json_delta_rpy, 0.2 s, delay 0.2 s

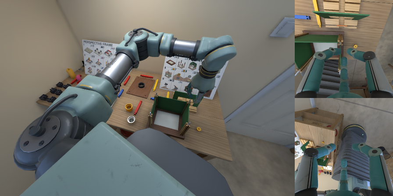R 336 -428 322, 0 29 -96, -100 0 0, 49, tips 0 -33 147, 28 16 147, -28 16 146. L 491 30 215, 7 -3 -100, 78 -63 7, 18, tips 0 18 147, 15 -8 146, -15 -8 146. Base. Head 35 50. Camera 88 42 599, 52 37 -77, 57 -82 0

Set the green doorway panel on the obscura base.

{"left": {"position": {"x": 21.4, "y": 6.8, "z": -6.4}, "rotation": {"roll": 0.0, "pitch": 1.0, "yaw": 12.6}, "grip": 0.14}}
